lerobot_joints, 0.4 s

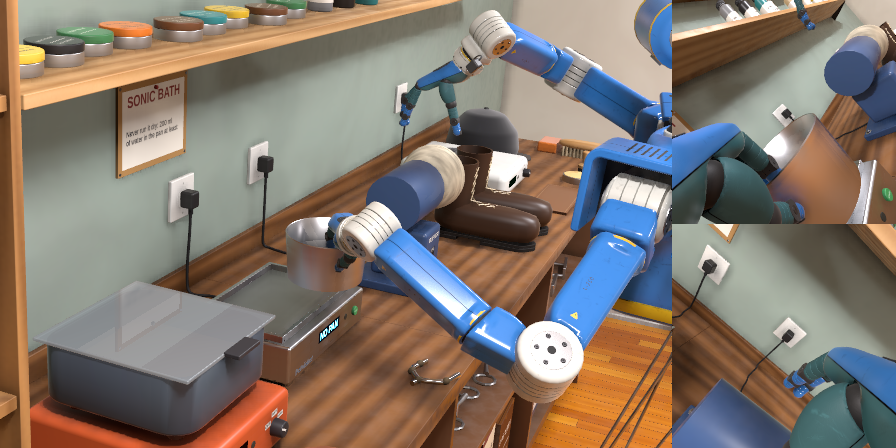R joints 92 53 -55 107 -108 97 -110, 561 -62 353, 0 0 -100, 100 0 0, 96, tips 15 -12 123, 21 106 124, 4 106 125. L joints 4 54 18 107 97 -63 -36, 535 351 184, 34 -33 -88, -65 59 -48, 0, tips 15 -39 124, 20 -51 125, 5 -53 125. Torso joints 630. Camera -225 1833 812, 44 -84 -32, -87 -48 7
{"right_j1.pos": 92.2, "right_j2.pos": 52.9, "right_j3.pos": -54.9, "right_j4.pos": 107.2, "right_j5.pos": -107.9, "right_j6.pos": 96.7, "right_j7.pos": -109.6, "right_grip.pos": 100, "right_thumb_x.pos": 15.0, "right_thumb_y.pos": -11.9, "right_thumb_z.pos": 123.1, "right_index_x.pos": 21.2, "right_index_y.pos": 105.6, "right_index_z.pos": 124.3, "right_middle_x.pos": 4.0, "right_middle_y.pos": 106.1, "right_middle_z.pos": 125.3, "left_j1.pos": 3.7, "left_j2.pos": 54.3, "left_j3.pos": 17.7, "left_j4.pos": 107.1, "left_j5.pos": 96.5, "left_j6.pos": -63.3, "left_j7.pos": -36.4, "left_grip.pos": 0, "left_thumb_x.pos": 14.6, "left_thumb_y.pos": -38.8, "left_thumb_z.pos": 123.7, "left_index_x.pos": 20.0, "left_index_y.pos": -50.6, "left_index_z.pos": 125.1, "left_middle_x.pos": 4.7, "left_middle_y.pos": -52.8, "left_middle_z.pos": 124.9, "t1.pos": 630.0}

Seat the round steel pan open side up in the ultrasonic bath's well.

{"right_j1.pos": 92.2, "right_j2.pos": 53.1, "right_j3.pos": -54.8, "right_j4.pos": 107.5, "right_j5.pos": -107.9, "right_j6.pos": 96.8, "right_j7.pos": -109.5, "right_grip.pos": 100, "right_thumb_x.pos": 15.0, "right_thumb_y.pos": -11.9, "right_thumb_z.pos": 123.1, "right_index_x.pos": 21.2, "right_index_y.pos": 105.6, "right_index_z.pos": 124.3, "right_middle_x.pos": 4.0, "right_middle_y.pos": 106.1, "right_middle_z.pos": 125.3, "left_j1.pos": 8.5, "left_j2.pos": 53.5, "left_j3.pos": 13.3, "left_j4.pos": 99.6, "left_j5.pos": 86.6, "left_j6.pos": -55.6, "left_j7.pos": -31.1, "left_grip.pos": 0, "left_thumb_x.pos": 19.2, "left_thumb_y.pos": -64.9, "left_thumb_z.pos": 111.7, "left_index_x.pos": 18.8, "left_index_y.pos": -33.6, "left_index_z.pos": 117.0, "left_middle_x.pos": 4.9, "left_middle_y.pos": -43.6, "left_middle_z.pos": 120.0, "t1.pos": 630.1}
